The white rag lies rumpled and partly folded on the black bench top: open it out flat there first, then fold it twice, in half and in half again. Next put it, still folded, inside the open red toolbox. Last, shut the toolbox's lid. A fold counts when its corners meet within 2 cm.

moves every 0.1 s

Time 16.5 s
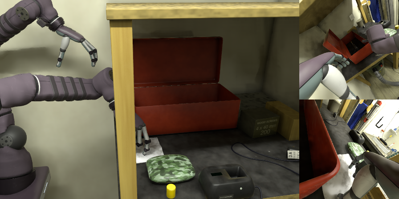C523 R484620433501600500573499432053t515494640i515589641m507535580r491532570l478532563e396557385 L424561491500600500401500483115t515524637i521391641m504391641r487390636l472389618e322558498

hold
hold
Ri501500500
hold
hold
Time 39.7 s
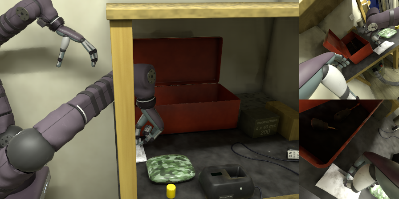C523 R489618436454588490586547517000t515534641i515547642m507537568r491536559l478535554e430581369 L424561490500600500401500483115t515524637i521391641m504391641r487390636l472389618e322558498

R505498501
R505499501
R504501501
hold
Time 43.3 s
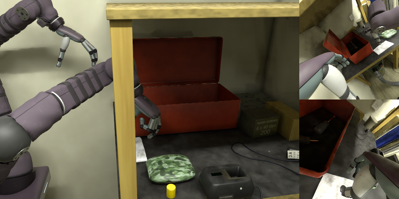C523 R491609436479598500597521491024t515514639i515570640m507535580r491532570l478532562e419571366 L424561490500600500401500483115t515524637i521391641m504391641r487390636l472389618e322558498

R486497495497521493500
R487497495497521493500
R486498496498520493500
R487498496498520493500
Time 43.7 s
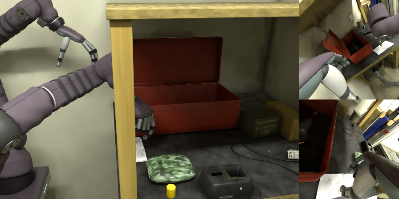C523 R487608434489599502592511462024t515514639i515570640m507535580r491532570l478532562e414567367 L424561491500600500401500483115t515524637i521391641m504391641r487390636l472389618e322558498

R487498496498520493500
R488498496498519494500
R489498497498517495500
R492499497498513496500
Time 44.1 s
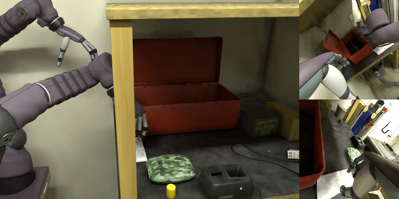C523 R483608433497600501580503441024t515514639i515570640m507535580r491532570l478532562e411565369 L424561491500600500401500483115t515524637i521391641m504391641r487390636l472389618e322558498

R494499498498508498500
R496499499499504499500
hold
hold
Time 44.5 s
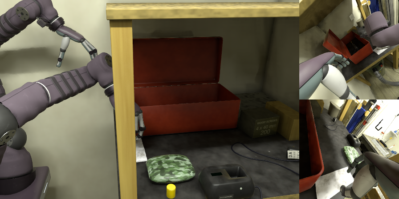C523 R482608433500600500576500435024t515514639i515570640m507535580r491532570l478532562e411565370 L424561491500600500401500483115t515524637i521391641m504391641r487390636l472389618e322558498

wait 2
Re493495504
Re487492508
Re484490510
Re484490510
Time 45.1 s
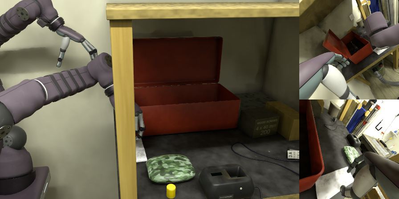C523 R482608433499600500576500435024t515514639i515570640m507535580r491532570l478532562e407562372 L424561491500600500401500483115t515524637i521391641m504391641r487390636l472389618e322558498

Re485491510
Re486492510
Re487493509
Re488493509
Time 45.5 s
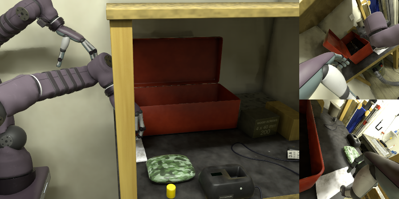C523 R482608433499600500576500435024t515514639i515570640m507535580r491532570l478532562e402559376 L424561491500600500401500483115t515524637i521391641m504391641r487390636l472389618e322558498

Re489494508
hold
hold
hold
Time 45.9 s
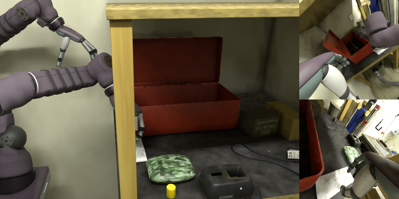C523 R482608433500600500576500435024t515514639i515570640m507535580r491532570l478532562e399558378 L424561491500600500401500483115t515524637i521391641m504391641r487390636l472389618e322558498

hold
R499503499e500504501 L499503499e500504500
R499510499e500511501 L499510499e500511500
R499517499e500518501 L499517499e500518500
R499520499e500522500 L499520499e500522500
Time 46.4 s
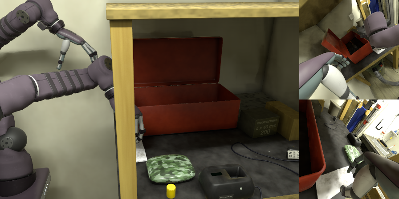C523 R482611433500600500576500435024t515514639i515570640m507535580r491532570l478532562e399561378 L424564490500600500401500483115t515524637i521391641m504391641r487390636l472389618e322561498

R499517499e500519500 L499517499e500519500
Le500511500
L499503500
R499500500
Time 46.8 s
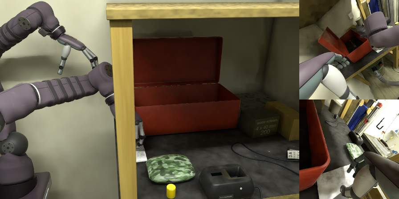C523 R482616433500600500576500435024t515514639i515570640m507535580r491532570l478532562e399566378 L424569490500600500401500484115t515524637i521391641m504391641r487390636l472389618e322566498

hold
hold
hold
hold
R500501500500502500500t500497500i500503500
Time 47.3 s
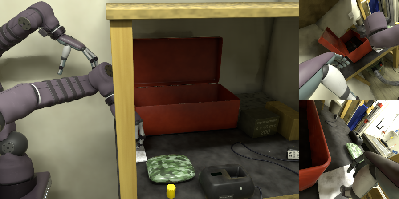C523 R482616433500600500576500435024t515514639i515570640m507535580r491532570l478532562e399566378 L424569491500600500401500483115t515524637i521391641m504391641r487390636l472389618e322566498

R501502500500505500500
R502504501500507499500
R503507502500508499500
R503508502499508499500
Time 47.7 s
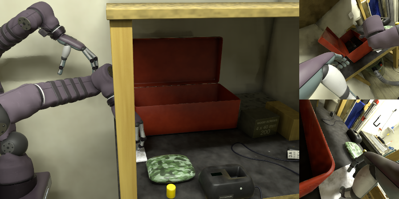C523 R483618433500600500570500428028t515511640i515573640m507535580r491532570l478532562e401567380 L424569491500600500401500483115t515524637i521391641m504391641r487390636l472389618e322566498

R502508501500507500500
R501507501500504500500
R500505499
R499502499
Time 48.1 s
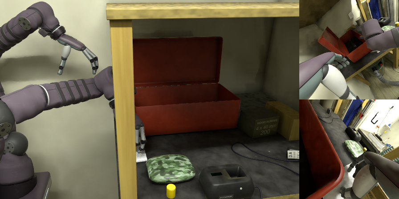C523 R484620434500600499566499425028t515511639i515573640m507535580r491532570l478532562e403567382 L424569491500600500401500483115t515524637i521391641m504391641r487390636l472389618e322566498

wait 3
R499501499
R499502499500498500500
R499502498500494500500i500500501
R499501496499489499500
R500502494499483499500
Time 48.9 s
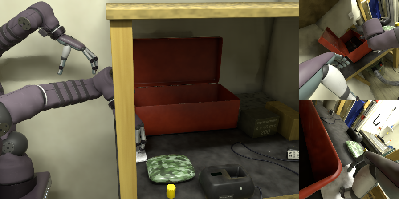C523 R484620433501600500571499429028t515511639i515572641m507535580r491532570l478532562e402567380 L424569491500600500401500483115t515524637i521391641m504391641r487390636l472389618e322566498

R500502494500480500500
R499502495500478500500
R499502496500477500500
R499502497500477500500i499502500
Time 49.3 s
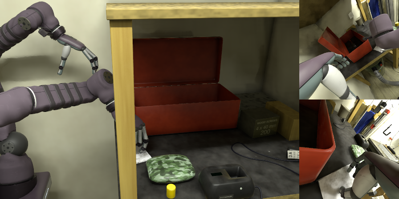C523 R484620432501600500587499450028t516511639i515572641m507535580r491532570l478532562e397565374 L424569491500600500401500483115t515524637i521391641m504391641r487390636l472389618e322566498

R499502497500477500500t499501501
R499502498500477500500i500502500
R499502499500477500500
R499502499500477500500
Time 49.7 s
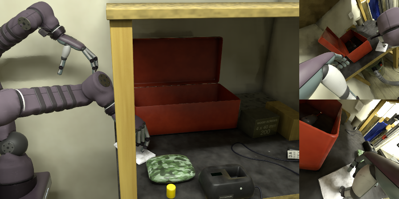C523 R484620432501600500597499476028t516512640i515574641m507535580r491532570l478532562e392564368 L424569491500600500401500483115t515524637i521391641m504391641r487390636l472389618e322566498

R498502499500477500500
R498502499500477499500t498499500
R498502499500478499500i500499500
R498502499500478499500 L499499499
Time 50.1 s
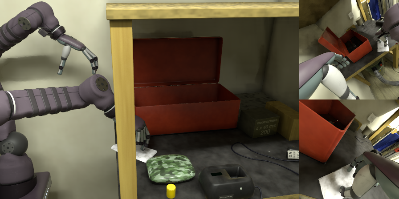C523 R483620432501600500600499504028t515512640i515574641m507535580r491532570l478532562e388564364 L424569491500600500401500483115t515524637i521391641m504391641r487390636l472389618e322566498

R499502499500477500500
R499502500500477500500t498498499
R499502500500477500500
R498502500500477500500
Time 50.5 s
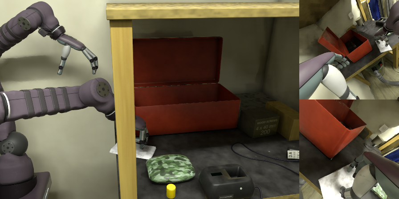C523 R483620432501600500596499528028t515511640i515573641m507535580r491532570l478532562e387564362 L424569490500600500401500483115t515524637i521391641m504391641r487390636l472389618e322566498

R498501500500477500500t500498500i501499500
R498501501500477500500t501503500i501495499m500500498r500500498l500500499
R498502501500480500500t501505500i501493499m500500496r500500496l500500497
R498502500501483500500
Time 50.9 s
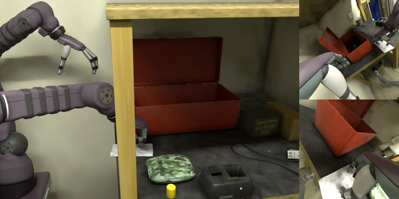C523 R483620432501600500583500556025t515512639i516569640m507535578r491532568l478532561e387564361 L424569490500600500401500483115t515524637i521391641m504391641r487390636l472389618e322566498

R499502500501489500500t500505500i500496499m500500496r500500496l500501497
Rt500503500i500499500m500500496r500501496l500501497
R500502500500498500500m500500496
Rm500501498r500502499
